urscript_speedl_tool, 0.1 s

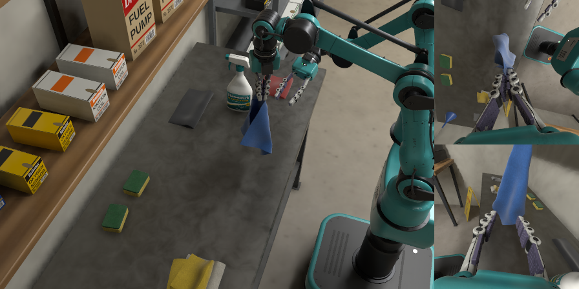R 220 1155 1246, -56 34 -75, -80 0 60, 46. L 118 998 1093, 0 100 0, 99 0 16, 2. Camera 1399, -2 75 66, 100 2 0

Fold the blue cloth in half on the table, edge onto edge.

speedl(in_tool([0.000, 0.000, 0.000, 0.00, 0.00, 0.00]), a=5) # right
rq_move(153) # right
speedl(in_tool([0.000, 0.000, 0.000, 0.00, 0.00, 0.00]), a=5) # left
rq_move(255) # left
